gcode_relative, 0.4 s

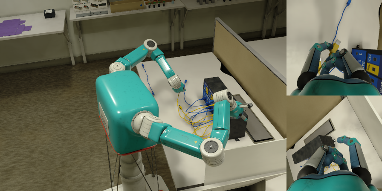R 531 -335 1023, 64 0 -77, -77 0 -64, 0, tips 0 18 96, 18 0 123, 0 -16 67, -18 0 123. L 493 285 817, 44 47 -77, 53 55 64, 0, tips 0 -18 96, 12 0 121, 0 16 67, -11 0 120. Base. Camera -305 -1257 2014, 26 77 -58, 93 -36 -7

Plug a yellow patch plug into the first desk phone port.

T2 G91 G1 X29.9 Y-37.5 Z22.5 A-0.3 B0.1 C-21.8 S0.0
